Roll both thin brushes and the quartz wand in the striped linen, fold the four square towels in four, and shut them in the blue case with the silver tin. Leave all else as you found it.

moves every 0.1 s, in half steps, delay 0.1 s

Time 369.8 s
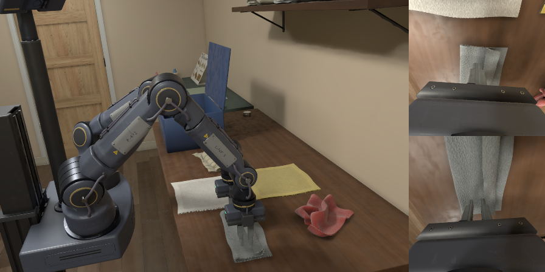C520 R519671480500600500599500514016e473548471 L513671521500600500599500514000e456560540

R498514500500500500493 L498516500
R496506501500500500495
R497502503500500500496 L498500500
L498498500
hold
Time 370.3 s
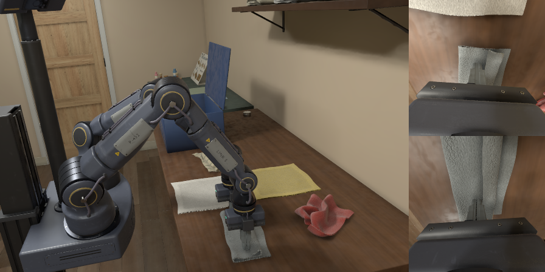C520 R519674480500600500599500514000e475550471 L513674521500600500599500514000e457562540

R498498500
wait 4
L500498500
hold
hold
hold
R500498502 L500498502
R505498503 L505498503
R511498503 L509498504
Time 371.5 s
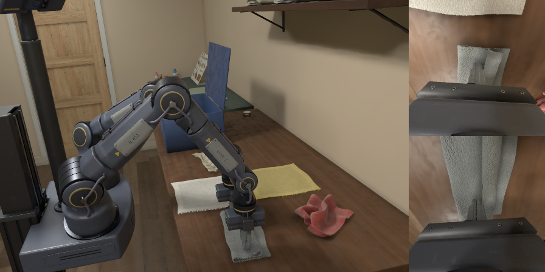C520 R519674480500600500599500514000e475550471 L514674521500600500599500514000e457563540

R513498503 L511500503
R513498503 L511500503
R513498503 L514498505
R516498504 L514498505
R514500505 L514500505
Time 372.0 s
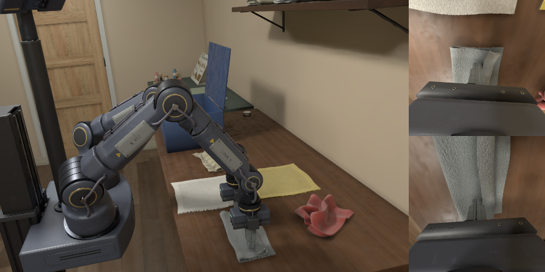C520 R523674481500600500599500514000e476552471 L517674522500600500599500514000e459565540

R513500503500500498500 L511500503
R513498503 L511498503500500500500
R511498501 L509498504
R507498502 L507498502
hold
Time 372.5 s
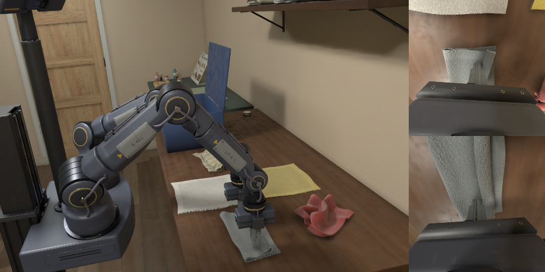C520 R527674481500600500599500514000e478554472 L521674523500600500599500514000e460568541

R500498502 L500498502
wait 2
R500496502
R502496501 L500498502
R507496504 L504498501
R509498504 L507498502
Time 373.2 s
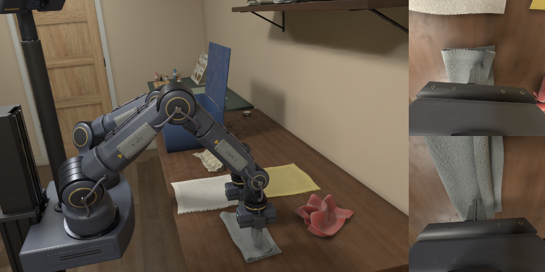C520 R528673481500600500599500514000e478554472 L521674523500600500599500514000e461568541

R512498505 L507498504
R514498505 L507498504
R514498505 L507498502
R512498505 L507498502
R512498505 L507498502
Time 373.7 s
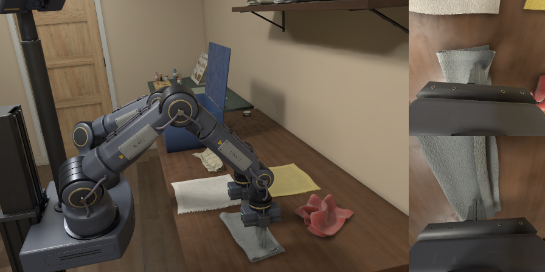C520 R531673482500600500599500514000e479556472 L524674523500600500599500514000e462570541

R512498505 L505498503
R512498505 L505498503
R512498505 L507496504
R514496505 L507498504
R514498505 L507498502
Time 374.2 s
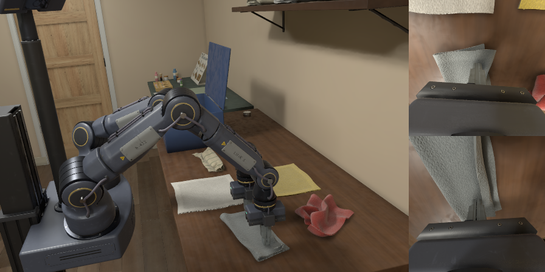C520 R535673483500600500599500514000e481558473 L526673524500600500599500514000e462572542

R509498504 L505498503
R505498503
L500498502
hold
hold
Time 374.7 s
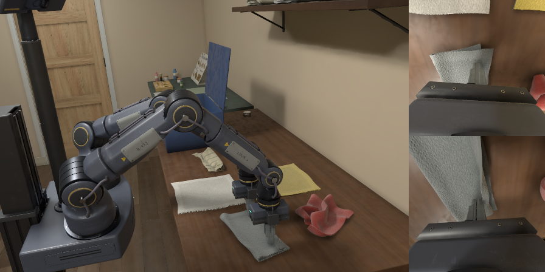C520 R537673484500600500599500514000e481560473 L528673524500600500599500514000e463573542

hold
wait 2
R498498499500494498500
R497498497501488496500
R496500493502480493500
R496500491502476491500
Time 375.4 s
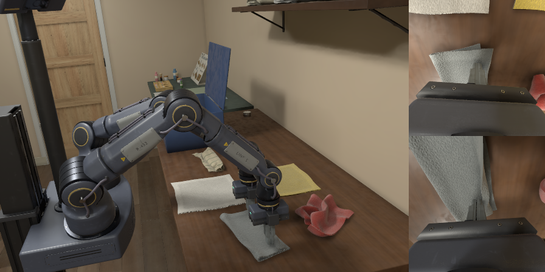C520 R537673483502600501598498520000e481559473 L528673524500600500599500514000e463573542

R497498495502478491500
R497498497502484491500
R498498499501492496500
hold
hold
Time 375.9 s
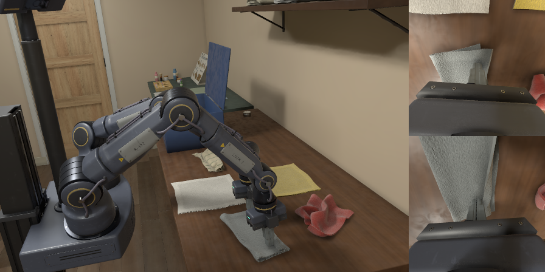C520 R537673482508600503594492534000e480557469 L528673524500600500599500514000e463573542

hold
R498498500
hold
R498500500
hold
R499502502
R499502502500500500507
R500502502
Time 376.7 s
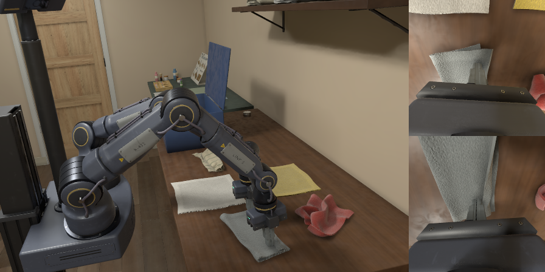C520 R537674482508600503594492534000e480557469 L528673524500600500599500514000e463573542

R502500501500500500510
R503502503
R503502503500500500511
R503502503
R505500503500500498506
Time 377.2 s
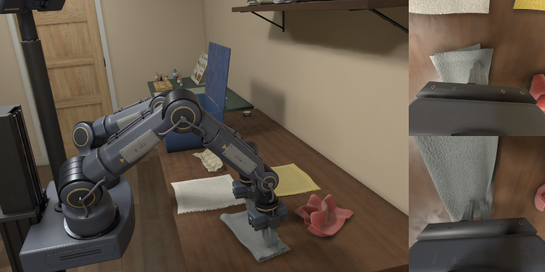C520 R538674482507600503594492533014e481559469 L528673524500600500599500514000e463573542

R505500503
R503500503500500500505
R505498503
R503500503500500500505
R505500503
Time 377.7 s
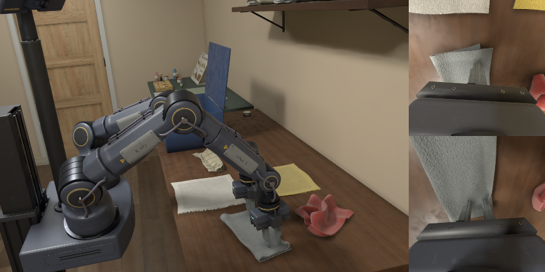C520 R540674483508600503594492533029e481559469 L528673524500600500599500514000e463573542

R503500503500500500505
R503500503
R503500503500500500505
R505500503
R503500503500500500506
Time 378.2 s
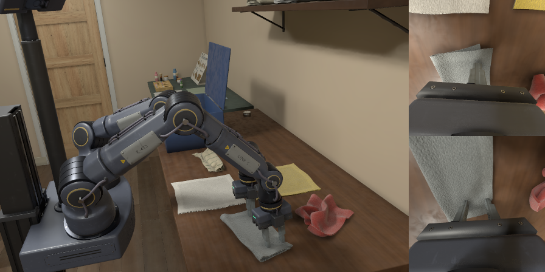C520 R541674483508600503594492534039e482560469 L528673524500600500599500514000e463573542

R503500503
R503500503500500500505
R505500503
hold
R502500501
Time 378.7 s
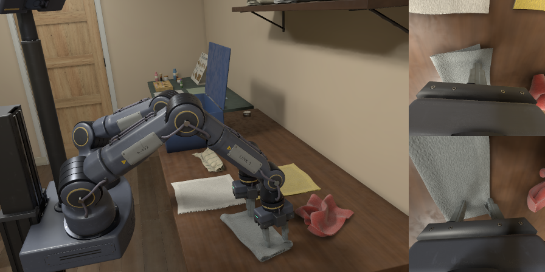C520 R543674484507600503594492534050e483561470 L528673524500600500599500514000e463573542

hold
hold
hold
R498496500500500498500 L496494501500500500506
R500494502 L499490502500500500508
R500490502 L499482502
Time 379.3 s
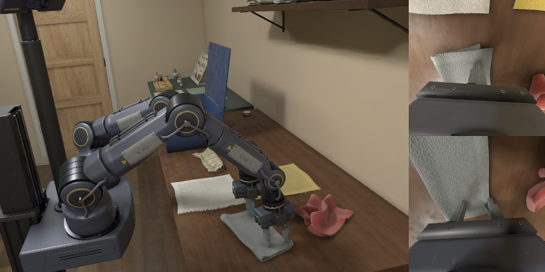C520 R543674484507600503594492534050e483562470 L528673524500600500599500514000e463573542

R502486501 L499478504500500500511
R502482501 L500474506500496498500
R505478503500498498503 L502474510500492498500
R505478503 L502478510500490500500
R505478503500498500496 L501484510500490500504
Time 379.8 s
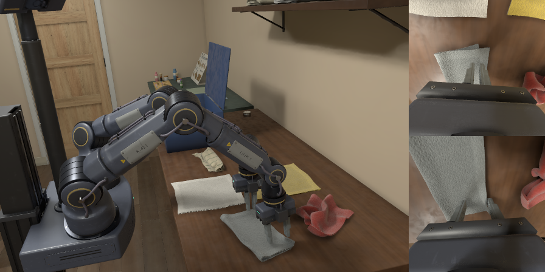C520 R545670484508600503593491534050e482560470 L528667525501600500599499517011e462570543

R504480501499498504500 L503488512500490500500
R506480499499498504491 L503488512500488500500
R506480500499498504500 L502488510500488500500
R506478500497498505500 L502488510500488500503
R506480500497498505500 L502488510500488500500
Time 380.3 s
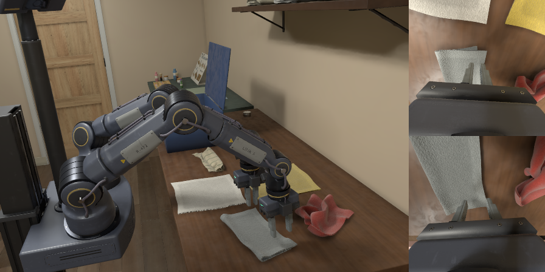C520 R547665484505600502593495536044e481560469 L530664527500600500596500527018e462569544

R506482500497498505496 L503488512500488500500
R506484500 L502490508500490500500
R504484501499500502500 L500492508500492500500
R502488500499500502500 L500494506500494500500
R500492500 L499494504500496500505
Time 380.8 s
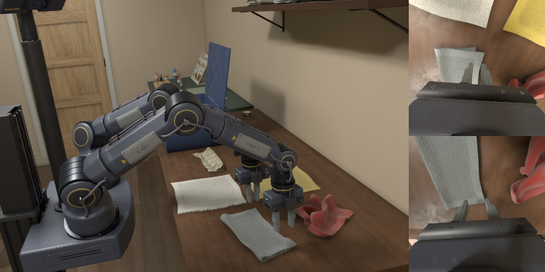C520 R549661484501600500593499537040e482560470 L531662530500600500593500536018e462568544

hold
R498496500
hold
L498498500500500498497
hold
L497498503500500500500
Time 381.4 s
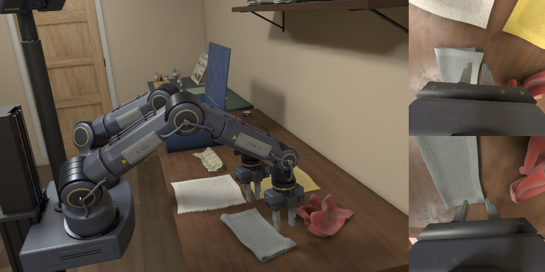C520 R549661484501600500593499537040e482561470 L531662530500600500593500537023e462568545

hold
hold
L498498500
R498498500500498500503
R500500502 L498502500
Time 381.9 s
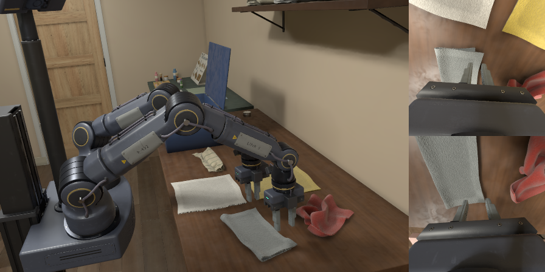C520 R549661484501600500593499537040e482561470 L531662530500600500593500537020e462568545

R500502502499496502495 L500504500500502500500
R502506500499496502500 L500506502500504500500
R504508499499494504500 L502508501500506500503
R506510499497492505500 L502510501500508500500
R508512500497490505500 L502514501500508500497
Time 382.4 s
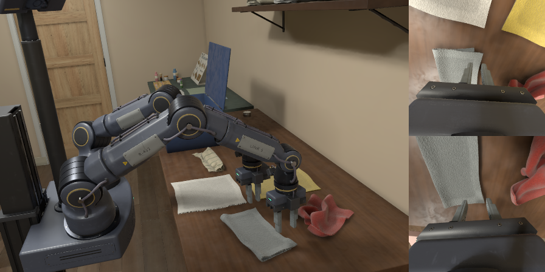C520 R550662484498600499591502541039e484563470 L532663530500600500594500534020e462569545

R508512500497490505492 L504514501500508498500
R508514500498490507500 L504516501500508498500
R508514500497490505492 L502516501500508500500
R508514500497490505500 L502516501500508500500
R506518499497490505497 L502518501500508500500
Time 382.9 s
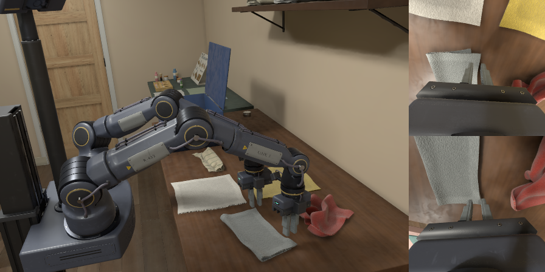C520 R553666483493600496587508549019e487571472 L533668530500600500596500527017e464573545

R504524499497492505500 L500520502
R502526500 L498520500
R500522502 L498516500
R498516500 L498512500
R496510501 L499508502
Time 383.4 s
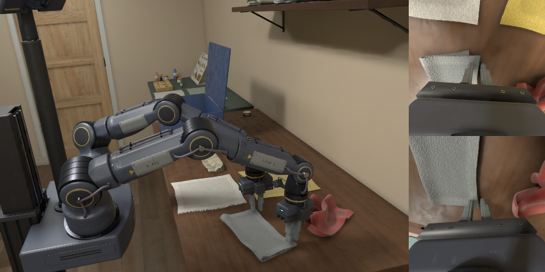C520 R554673483491599495584511553016e490579473 L534673530500600500597500524017e465577545

R496506501
hold
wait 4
R497496503
hold
hold
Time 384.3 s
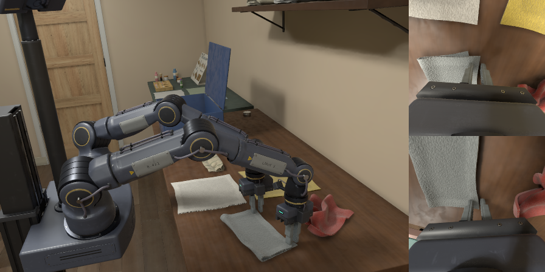C520 R554674483491599495584511553016e490580473 L534674530500600500597500524017e466578545

hold
R498500500
R498502500 L498502500
R496504501 L498504500
R496504501 L496506501
R496506501 L496506501
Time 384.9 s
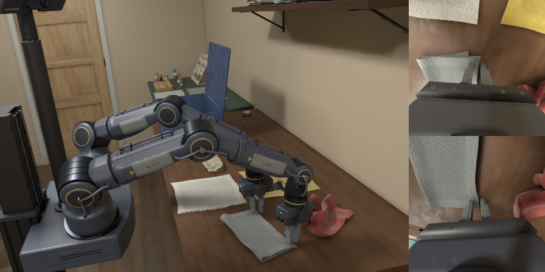C520 R554675483491599495584511553016e490581473 L534675530500600500597500524017e466579545

R498506499 L496506501
R498506499 L499506502
R496506501
hold
L496504501
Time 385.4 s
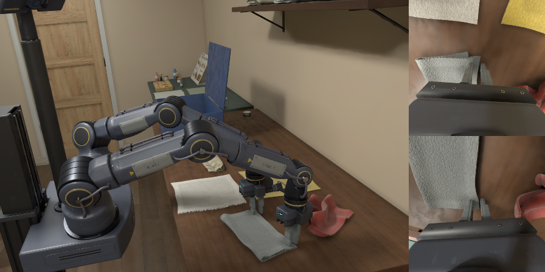C520 R554676483491599494584511553016e490581473 L534675530500600500597500524017e466579545

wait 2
R496504499500500500496 L496504501500502500495
hold
L496506501500500500500
R496504501500500500506 L496506501500500500505
hold
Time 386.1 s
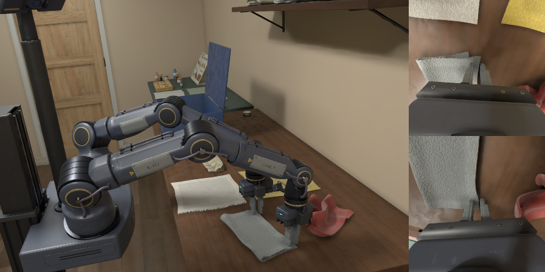C520 R554676483491599494584511553012e490581473 L534675530500600500597500524012e466579545

R498506500 L499504502
R498506500500500498505 L499504502500500500497
L499506502500500500497
L499506502500500498497
R498504500
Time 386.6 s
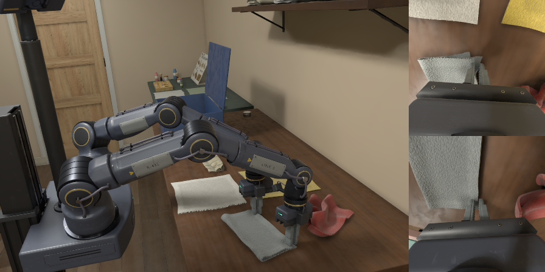C520 R554676483491599494584511553009e490581473 L534675530500600500597501524004e466580545

R498504500502500500504 L498504500502500500500
hold
R496504501500500500492 L496504501500500500497
R496504501500500500497
L496506501
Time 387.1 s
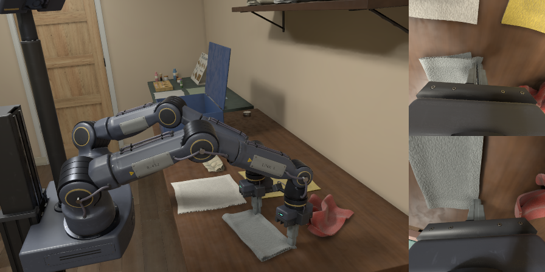C520 R554676483491599494584511553000e490581473 L534675530500600500597500524002e466580545

hold
L496504501
R496506501
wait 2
R496498501500502498506
R497496503501502498509
R495490503503502497500
R495484503503504495504
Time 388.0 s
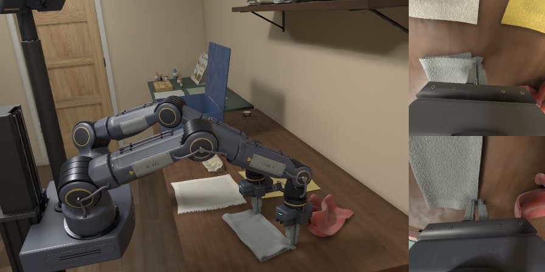C520 R554675483492600495585510552008e490580473 L534675530500600500597500524002e466579545

R494484508502504493500
R490488511503504495500
R489492513503504495500
R489492515503504495504
R487494516503504495500
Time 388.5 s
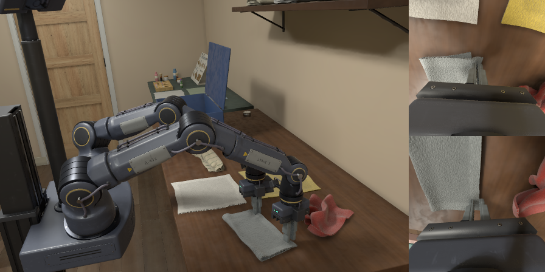C520 R552673485496600498587505550012e488574472 L534675530500600500597500524002e466579545

R489494513503504495500
R490496511501504496500
R492496510501504496500
hold
R497498503500500500504
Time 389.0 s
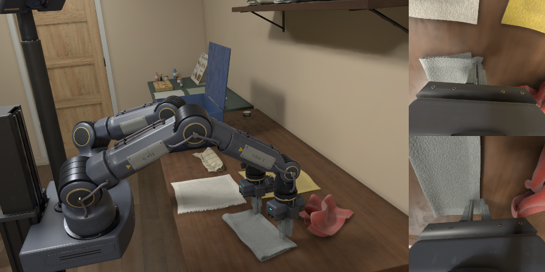C520 R550672488500600500589500546016e486569473 L534675530500600500597500524002e466579545

R498500500
hold
hold
R498498500500500500497
hold
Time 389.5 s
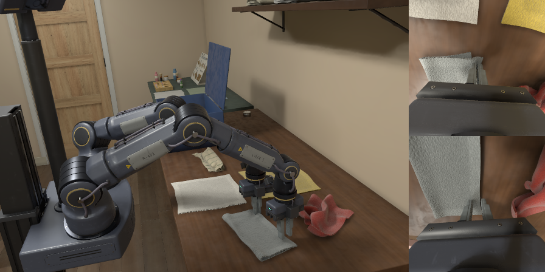C520 R550672488500600500589500546020e486570473 L534675530500600500597500524002e466579545

hold
R500502502
R500504502500500498503
R500506502
R502504501502500500500
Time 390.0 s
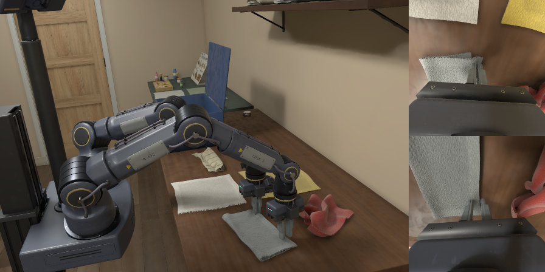C520 R550673488500600500589500546017e487570473 L534675530500600500597500524002e466579545

R500504502
hold
hold
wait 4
R498502500
R498504500
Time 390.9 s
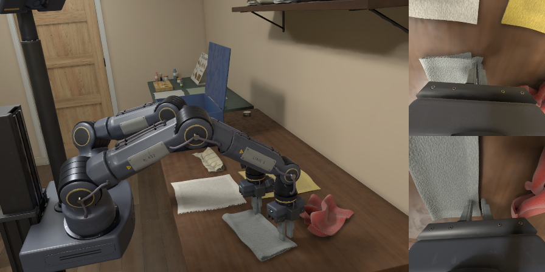C520 R551674489500600501589500546020e487571473 L534675530500600500597500524002e466579545

R498506500
R498504500
R498506500
R498506500500500500496
hold
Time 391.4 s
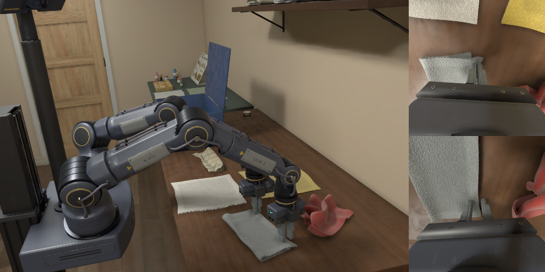C520 R551675489500600501589500546020e487572473 L534675530500600500597500524002e466579545

hold
R498504500500500498507
R499504502500500498495
hold
hold
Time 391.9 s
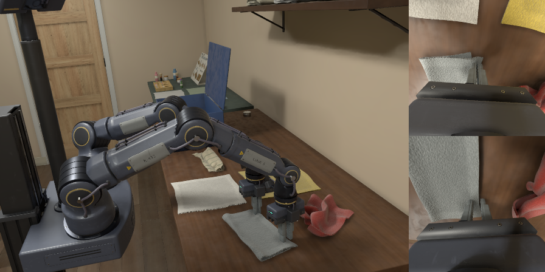C520 R551675489500600500589500546016e487572473 L534675530500600500597500524002e466579545

hold
hold
hold
R498504500500500500497
R498504500500500500497
hold
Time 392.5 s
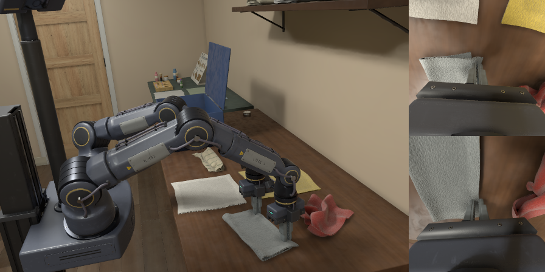C520 R551675489500600500589500546008e487572473 L534675530500600500597500524002e466580545

hold
R498502500500500500497
hold
R499504502500500498506
hold
R499504502500500500497
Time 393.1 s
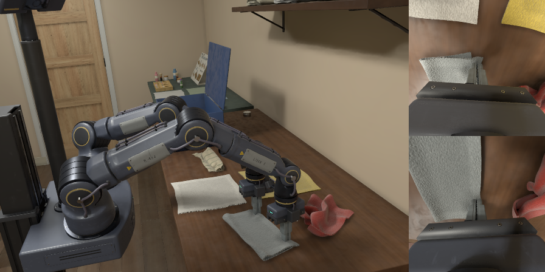C520 R551675489500600500589500546001e487572473 L534675530500600500597500524002e466580545

R498504500
hold
R496504501500500500497
hold
R498504500
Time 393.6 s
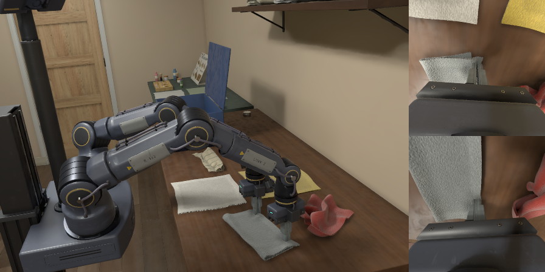C520 R551675489500600500589500546000e488572473 L534675530500600500597500524002e466579545

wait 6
R498498500500504500500
R500496500500508498507
R500492500500512498500
R500486498500516498509
R500480498500522500500
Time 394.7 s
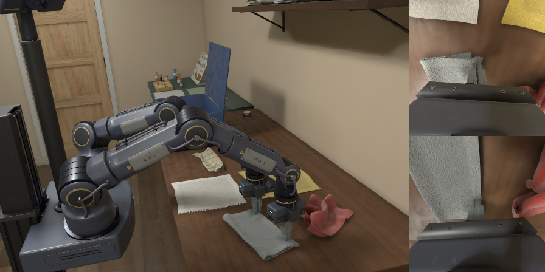C520 R551674489500600500591500542000e487572473 L534675530500600500597500524002e466579545

R501480498500526500500
R501484498500528500500
R500492498500528500503
R500496500500528500500
R500498500500528500500
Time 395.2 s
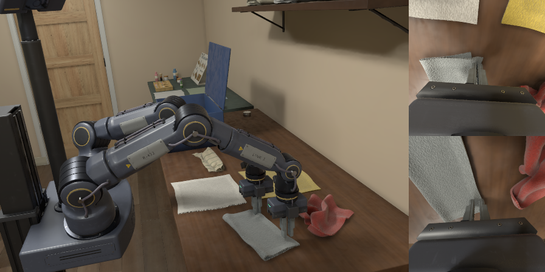C520 R552671488500600500598500520011e486570474 L534675530500600500597500524002e466579545

R500498498500526500500
R500498498500526500504
R500498500500528498500
R500498500500528498500
R500496498500526500500
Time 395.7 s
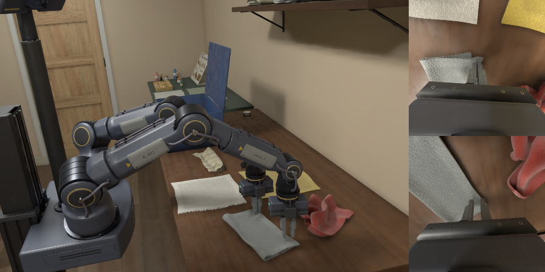C520 R552671487501600500600499495015e486570475 L534675530500600500597500524002e466579545

R501496498500528500503
R500498498500528500500
R500498498500528500500
R500498498500526500500
R500498500500526500503
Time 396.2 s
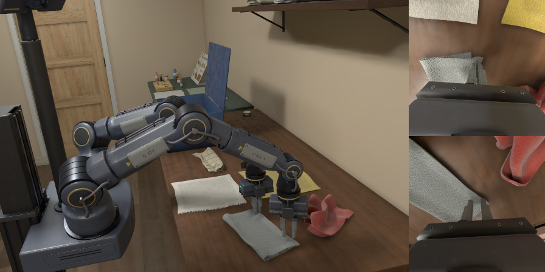C520 R553670487501600500595499470018e486570476 L534675530500600500597500524002e466579545

R500498500500528500500
R500498498500528500500
R500498498500526500500
R500498498500526500503
R500498500500528500500
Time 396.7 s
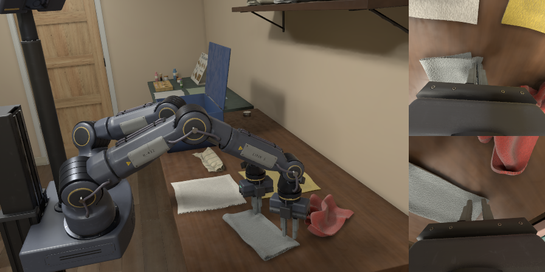C520 R553670486500600500585500448021e486571478 L534675530500600500597500524002e466579545

R500496500500528500500
R500498498500526500500
R500500498500528500500
R500506498500528500500
R500512500500526500505
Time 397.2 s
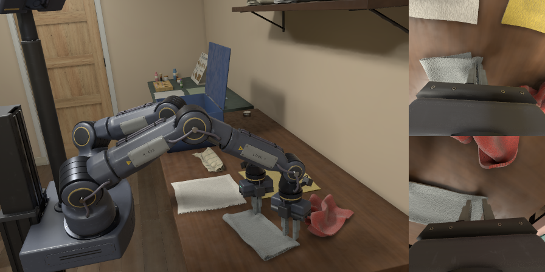C520 R554670485500600500570500428024e486571479 L534675530500600500597500524002e466579545

R498516500500522500500
R498514500500520498500
R498510499498516499500
R498506500500510500505
R498502500500504500497
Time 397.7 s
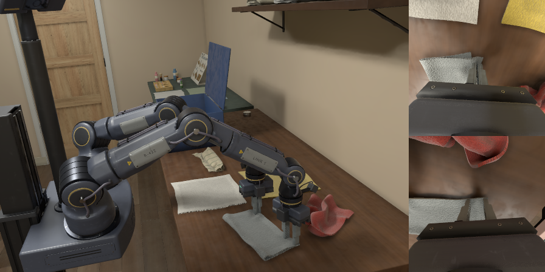C520 R554674485500600499554499416029e487574480 L534675530500600500597500524002e466579545

R498500500500502500500
hold
hold
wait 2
R498500500
R498502500
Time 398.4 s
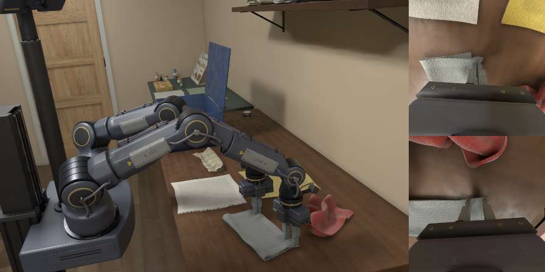C520 R554675485500600499552500414026e487574480 L534675530500600500597500524002e466579545

R498504500
R498504500
R498504500
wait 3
R499504502500500500495
R497504503
